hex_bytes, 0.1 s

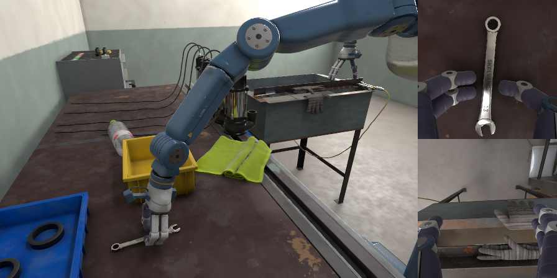R 690 295 1360, 0 100 0, -96 0 -29, 126, tips 0 -75 146, 12 74 147, -12 74 147. L -162 499 495, -28 95 -17, -44 3 90, 28, tips 0 23 129, 12 -22 130, -12 -22 130. Camera 511, -1 42 91, 100 2 0

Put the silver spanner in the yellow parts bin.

8008008008008008000008008008008008008008008008007F48178327F77D080ED4E8007CD7EF8008227F28008227F2
